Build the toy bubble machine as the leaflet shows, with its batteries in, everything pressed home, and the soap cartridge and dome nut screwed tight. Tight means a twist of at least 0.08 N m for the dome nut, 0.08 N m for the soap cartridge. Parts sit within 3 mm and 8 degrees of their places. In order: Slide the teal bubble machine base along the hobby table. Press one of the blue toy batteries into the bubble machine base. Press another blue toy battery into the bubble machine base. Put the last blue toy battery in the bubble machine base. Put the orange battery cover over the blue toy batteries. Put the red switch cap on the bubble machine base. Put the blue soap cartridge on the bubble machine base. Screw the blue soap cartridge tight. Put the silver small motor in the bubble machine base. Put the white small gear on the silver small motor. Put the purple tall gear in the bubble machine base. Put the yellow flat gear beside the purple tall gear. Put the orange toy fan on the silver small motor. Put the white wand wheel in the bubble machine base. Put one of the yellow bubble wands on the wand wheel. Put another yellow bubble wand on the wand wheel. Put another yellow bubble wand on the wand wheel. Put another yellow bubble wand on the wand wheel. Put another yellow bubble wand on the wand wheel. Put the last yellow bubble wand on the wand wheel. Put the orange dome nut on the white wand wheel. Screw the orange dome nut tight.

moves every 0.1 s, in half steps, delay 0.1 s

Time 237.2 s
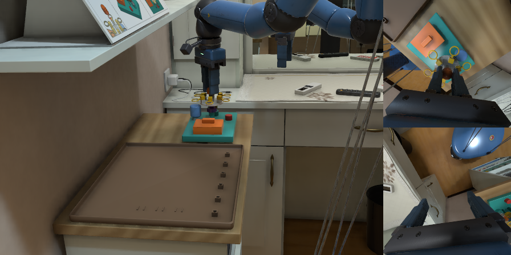C521 R570589625500600500465500406094e614551562 L507597576500600500459500591025e549532508

L500498500500614500500
L500498500500604500512
L500498500500566500500
hold
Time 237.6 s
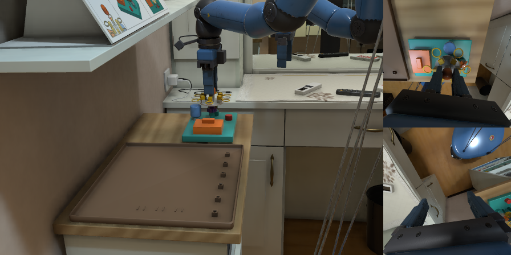C521 R570589625500600500465500406094e614551562 L507597576500600500540500592026e548532508

hold
hold
hold
hold
hold
